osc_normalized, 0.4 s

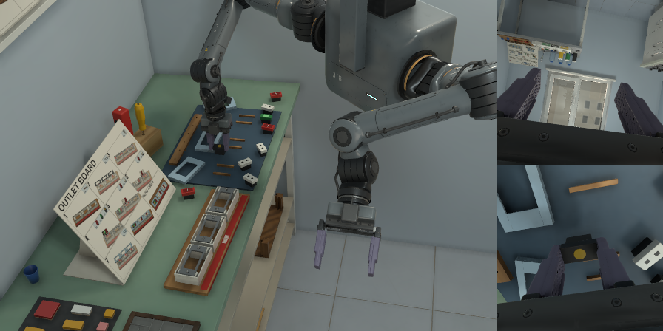R 247 -484 65, 0 0 -100, -66 75 0, 42. L 511 431 420, 66 56 -50, -64 77 0, 94. Base. Camera 1136 1103 1403, -42 -66 -62, -81 58 -7

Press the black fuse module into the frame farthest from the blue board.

[-0.002, -0.001, 0.078, 0.000, 0.000, 0.000, 0.32, 0.000, 0.000, 0.000, 0.000, 0.000, 0.000, -1.00, 0.000, 0.000, 0.000]
